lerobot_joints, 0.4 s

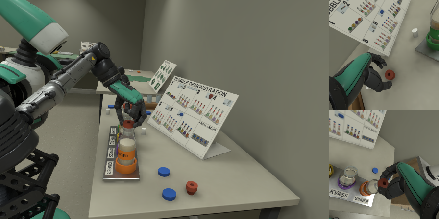R joints 116 69 -69 135 77 -98 71, 453 -208 980, 0 0 -100, 98 -17 0, 23, tips 16 26 124, 24 63 125, 4 66 124, -10 43 56, -22 42 51. L joints 95 83 -75 121 79 -59 21, 523 281 856, 0 0 -100, -94 34 0, 49, tips 15 -15 124, 24 -78 125, 6 -79 125, -10 -40 66, -21 -39 59. Torso joints 130. Base. Camera 385 -834 1231, 26 92 -30, 96 -24 12
{"right_j1.pos": 115.7, "right_j2.pos": 69.3, "right_j3.pos": -69.3, "right_j4.pos": 135.0, "right_j5.pos": 77.0, "right_j6.pos": -98.5, "right_j7.pos": 71.3, "right_grip.pos": 24, "right_thumb_x.pos": 16.3, "right_thumb_y.pos": 26.2, "right_thumb_z.pos": 123.9, "right_index_x.pos": 24.0, "right_index_y.pos": 62.8, "right_index_z.pos": 124.9, "right_middle_x.pos": 4.2, "right_middle_y.pos": 65.6, "right_middle_z.pos": 124.4, "right_ring_x.pos": -10.0, "right_ring_y.pos": 42.7, "right_ring_z.pos": 55.9, "right_little_x.pos": -21.8, "right_little_y.pos": 41.9, "right_little_z.pos": 50.8, "left_j1.pos": 95.2, "left_j2.pos": 83.4, "left_j3.pos": -74.7, "left_j4.pos": 121.2, "left_j5.pos": 78.6, "left_j6.pos": -59.1, "left_j7.pos": 20.8, "left_grip.pos": 51, "left_thumb_x.pos": 15.4, "left_thumb_y.pos": -14.7, "left_thumb_z.pos": 124.2, "left_index_x.pos": 24.0, "left_index_y.pos": -78.4, "left_index_z.pos": 124.9, "left_middle_x.pos": 6.0, "left_middle_y.pos": -78.7, "left_middle_z.pos": 125.0, "left_ring_x.pos": -10.1, "left_ring_y.pos": -40.2, "left_ring_z.pos": 66.2, "left_little_x.pos": -21.1, "left_little_y.pos": -39.0, "left_little_z.pos": 59.4, "t1.pos": 129.5, "forward.pos": 0.0, "left.pos": 0.0, "turn_left.pos": 0.0}

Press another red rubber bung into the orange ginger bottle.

{"right_j1.pos": 116.0, "right_j2.pos": 68.9, "right_j3.pos": -69.1, "right_j4.pos": 134.7, "right_j5.pos": 77.4, "right_j6.pos": -98.9, "right_j7.pos": 71.3, "right_grip.pos": 9, "right_thumb_x.pos": 19.3, "right_thumb_y.pos": 62.5, "right_thumb_z.pos": 108.7, "right_index_x.pos": 20.9, "right_index_y.pos": 44.7, "right_index_z.pos": 118.1, "right_middle_x.pos": 4.9, "right_middle_y.pos": 46.5, "right_middle_z.pos": 116.1, "right_ring_x.pos": -10.5, "right_ring_y.pos": 42.2, "right_ring_z.pos": 56.4, "right_little_x.pos": -21.3, "right_little_y.pos": 41.7, "right_little_z.pos": 51.2, "left_j1.pos": 95.1, "left_j2.pos": 83.5, "left_j3.pos": -74.8, "left_j4.pos": 121.2, "left_j5.pos": 78.6, "left_j6.pos": -58.9, "left_j7.pos": 20.8, "left_grip.pos": 51, "left_thumb_x.pos": 15.4, "left_thumb_y.pos": -14.8, "left_thumb_z.pos": 124.3, "left_index_x.pos": 24.1, "left_index_y.pos": -78.5, "left_index_z.pos": 124.9, "left_middle_x.pos": 5.8, "left_middle_y.pos": -78.9, "left_middle_z.pos": 124.9, "left_ring_x.pos": -10.2, "left_ring_y.pos": -40.0, "left_ring_z.pos": 65.7, "left_little_x.pos": -20.8, "left_little_y.pos": -39.0, "left_little_z.pos": 59.6, "t1.pos": 130.1, "forward.pos": -0.1, "left.pos": 0.1, "turn_left.pos": 0.0}
